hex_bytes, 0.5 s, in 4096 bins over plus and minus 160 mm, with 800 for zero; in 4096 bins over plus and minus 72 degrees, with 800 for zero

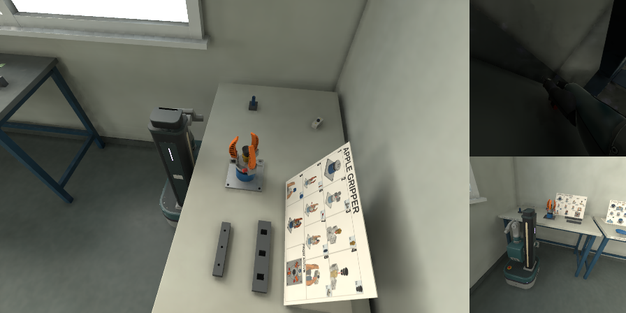R 388 1670 1084, 48 80 35, 66 -59 46, 0, tips 64 96 80, 23 80 105, 5 84 111, -13 78 106, -32 69 91. Base. Camera 1653, -1 79 61, 100 1 0

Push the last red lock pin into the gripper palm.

7E26DC726800800800FFF800800800800800800800800800800800800800800800800800800
